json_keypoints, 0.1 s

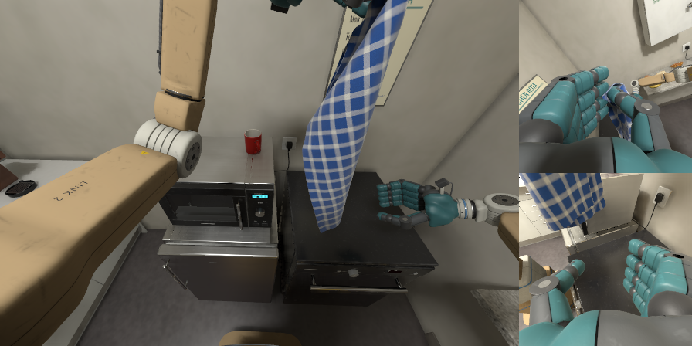R 523 -453 261, 39 80 -46, 90 -44 -1, 79, tips 0 -54 180, 43 51 183, 14 51 183, -14 51 183, -43 51 183. L 513 -173 834, 6 -98 -19, -90 3 -44, 0, tips 0 16 181, 43 -5 184, 14 -5 184, -14 -5 184, -43 -5 184. Head 2 42. Camera 104 -4 794, 74 3 -67, 3 -100 0
{"right": {"points": [476.4, -548.9, 316.7, 478.8, -431.2, 261.6, 567.8, -475.4, 260.8], "thumb": [0.0, -53.8, 180.1], "index": [42.7, 51.4, 183.3], "middle": [14.2, 51.4, 183.3], "ring": [-14.2, 51.4, 183.3], "little": [-42.7, 51.4, 183.3]}, "left": {"points": [505.9, -55.3, 856.3, 503.6, -172.7, 829.5, 521.5, -173.4, 838.4], "thumb": [0.0, 16.3, 180.6], "index": [42.7, -5.2, 183.6], "middle": [14.2, -5.2, 183.6], "ring": [-14.2, -5.2, 183.7], "little": [-42.7, -5.1, 183.6]}, "head": [0.033, 0.732]}

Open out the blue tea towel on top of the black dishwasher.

{"right": {"points": [472.4, -549.2, 312.9, 474.5, -429.9, 261.2, 564.7, -474.0, 260.6], "thumb": [0.0, -54.2, 180.0], "index": [42.7, 51.0, 183.4], "middle": [14.2, 51.0, 183.4], "ring": [-14.2, 51.0, 183.4], "little": [-42.7, 51.0, 183.4]}, "left": {"points": [511.2, -55.2, 857.8, 509.7, -172.3, 829.9, 526.4, -173.5, 841.4], "thumb": [0.0, -7.0, 170.0], "index": [42.7, 4.4, 179.4], "middle": [14.2, 4.4, 179.4], "ring": [-14.2, 4.4, 179.4], "little": [-42.7, 4.4, 179.4]}}
